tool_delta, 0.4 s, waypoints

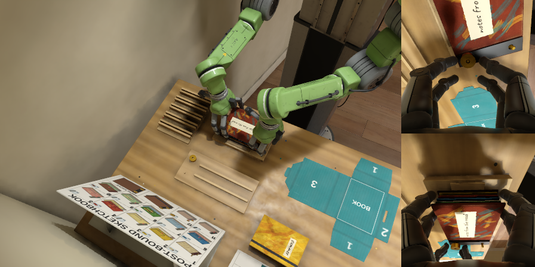R 15 973 545, 21 97 -12, 48 0 88, 104, tips 19 -60 147, 18 60 147, -18 62 147, -18 -61 147. L 128 946 434, 0 100 0, 74 0 68, 34, tips 19 25 147, 18 -25 147, -18 -25 146, -18 25 147. Base. Camera 1014, -8 89 45, 100 9 0

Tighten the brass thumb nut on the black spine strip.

R500500500500500500520t500490500i500510500m500509501r500489500 L500500501t500500500i500500500m500500500r500500500 B500500500
